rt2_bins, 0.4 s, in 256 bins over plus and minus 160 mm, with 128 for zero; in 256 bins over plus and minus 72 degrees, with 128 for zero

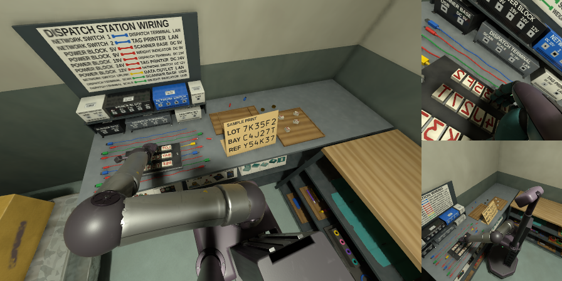R 478 336 53, 2 4 -100, 99 -10 1, 77, tips 15 3 125, 21 95 126, 4 95 125, -12 95 122, -27 89 109. Base. Camera 9 134 772, 54 -18 -82, -32 -95 0

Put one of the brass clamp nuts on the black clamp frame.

0 129 128 143 128 128 128 22 128 124 128 128 129 128 128 128 128 128 129 128 127 133 126 128 128 128
